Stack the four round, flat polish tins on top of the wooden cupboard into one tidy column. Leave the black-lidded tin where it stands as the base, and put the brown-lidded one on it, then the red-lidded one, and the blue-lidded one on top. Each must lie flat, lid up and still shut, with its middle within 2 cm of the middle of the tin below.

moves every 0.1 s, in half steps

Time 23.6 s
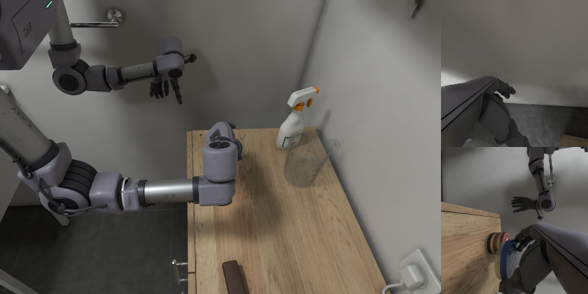C547 R513649388552572546443490582069t515506625i525593625m505586625r486583621l465580611e428624336 L460669471515596476563472428096t515512623i526395624m505394625r484394622l460398603e392626437

R487496588501502501500
R490500570
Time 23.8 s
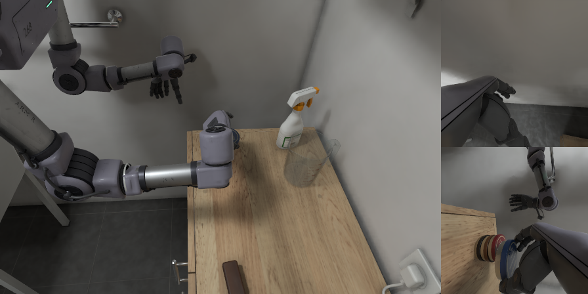C547 R511648399553572545444490582069t515506625i525593625m505586625r486583621l465580611e427625344 L460669471515596476563472428096t515512623i526395624m505394625r484394622l460398603e392626437

R493502548
R497502521501500499500
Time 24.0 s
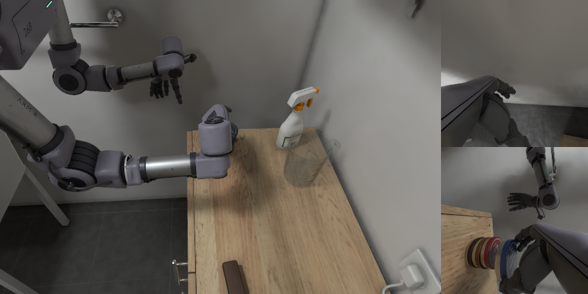C547 R510649406553572545444489582069t515506625i525593625m505586625r486583621l465580611e426625348 L460669471515596476563472428096t515512623i526395624m505394625r484394622l460398603e392626437

hold
hold
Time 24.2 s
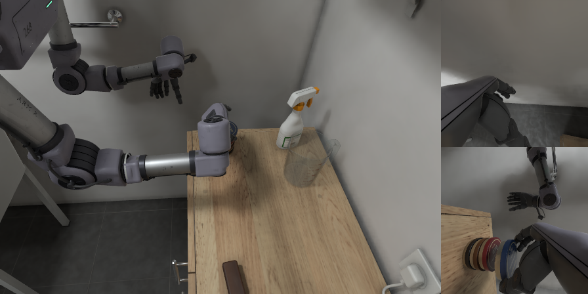C547 R510649407553572545444489582069t515506625i525593625m505586625r486583621l465580611e426625349 L460669471515596476563472428096t515512623i526395624m505394625r484394622l460398603e392626437

hold
hold
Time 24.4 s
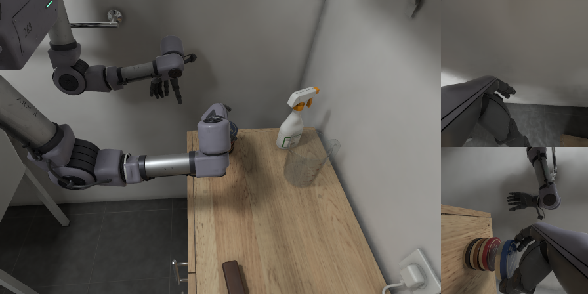C547 R510649407553572545444489582069t515506625i525593625m505586625r486583621l465580611e426625349 L460669471515596476563472428096t515512623i526395624m505394625r484394622l460398603e392626437

R498508514
R495518528499502501500
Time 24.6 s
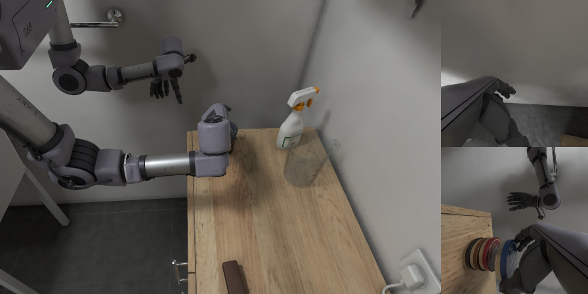C547 R510649408553572545444489582069t515506625i525593625m505586625r486583621l465580611e426625350 L460669471515596476563472428096t515512623i526395624m505394625r484394622l460398603e392627437

R495524528
R496526519
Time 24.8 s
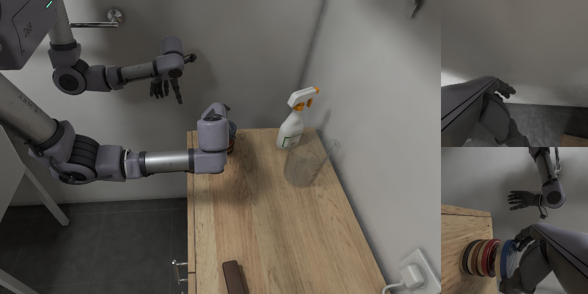C547 R510651411553572544445489583069t515506625i525593625m505586625r486583621l465580611e425624352 L460669471515596476563472428096t515512623i526395624m505394625r484394622l460398603e392626437

R499522507
R500516503t501511500i500493501m500497500l500498500
